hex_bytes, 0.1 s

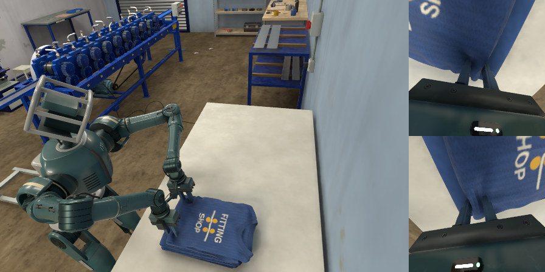R -194 937 646, 20 98 -6, 94 -21 -27, 26. L -142 936 816, 21 98 -6, -94 22 26, 26. Base. Camera 1817, -4 58 81, 100 7 0

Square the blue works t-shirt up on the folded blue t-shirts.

80180E802800800800CD27FD7F47FE800800800CCE800800800
